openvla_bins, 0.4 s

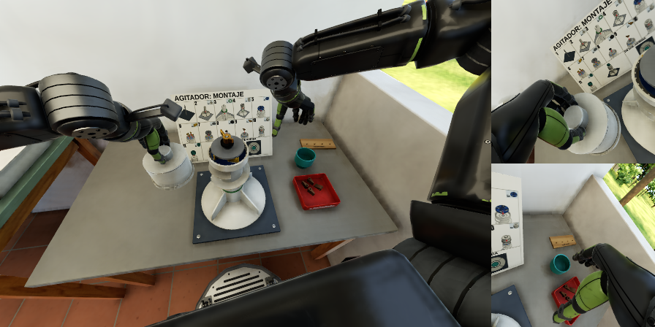R 131 -120 514, 0 65 76, 76 -50 42, 96, tips 15 -10 124, 21 101 126, 4 104 125, -12 104 122, -28 103 103. L -217 -29 431, -1 64 77, 19 76 -62, 35, tips 15 -22 124, 21 -72 126, 4 -72 126, -12 -66 122, -28 -68 109. Camera 581, 0 -64 -77

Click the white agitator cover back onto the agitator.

172 147 187 128 110 107 255 128 128 128 128 128 128 128 128 128 128 128 128 128 128 128 163 84 76 128 133 134 55 128 128 128 128 128 128 128 128 128 128 128 128 128 128 128
